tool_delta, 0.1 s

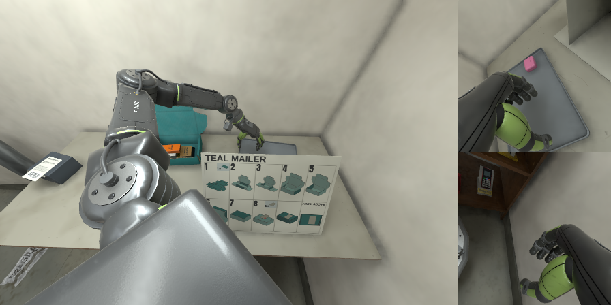R 288 837 -262, 0 100 0, 61 0 79, 42, tips 15 18 124, 21 75 125, 4 75 125, -13 76 122, -27 78 109. L 90 517 489, -2 100 -3, -99 -1 14, 66, tips 15 -6 125, 21 -87 126, 4 -88 126, -13 -88 122, -27 -90 109. Base. Head 49 49. Camera 1438, 0 75 66, 100 0 0

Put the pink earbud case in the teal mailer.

R500500500500500500501t500500500i501500500r500500500l500501500 L497456502501501502501t500500500i500500500m500500500r500500500 B500500500
